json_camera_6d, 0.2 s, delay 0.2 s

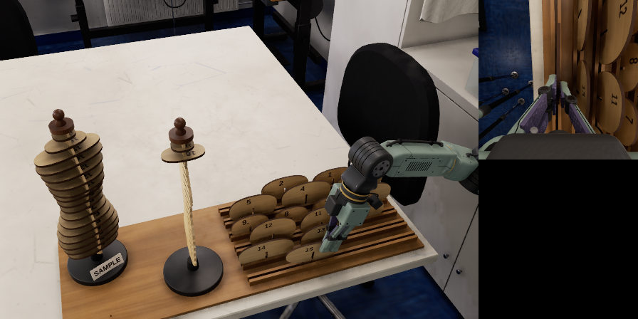R 207 194 1167, -25 80 54, -30 -60 74, 5. Base. Camera 950, 0 -78 -62
{"arm": {"position": [0.207, 0.194, 1.167], "rotation": [-0.919, -0.022, -0.394, -0.303, -0.600, 0.741], "gripper": 0.005}, "base": [0.000, 0.000, 0.000]}

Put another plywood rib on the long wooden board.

{"arm": {"position": [0.208, 0.205, 1.170], "rotation": [-0.921, -0.013, -0.390, -0.307, -0.594, 0.744], "gripper": 0.000}, "base": [0.000, 0.000, 0.000]}
